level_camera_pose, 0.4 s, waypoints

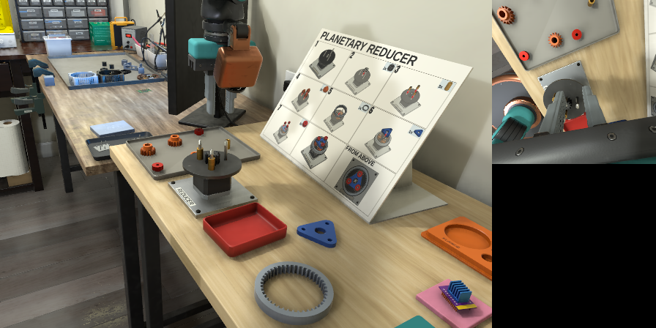R -36 241 741, 0 100 -1, 93 1 37, 26. Camera 394, 2 43 90, 100 -5 0
R491560435500600499593501537026

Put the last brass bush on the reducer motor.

R494573468500600499563500577026
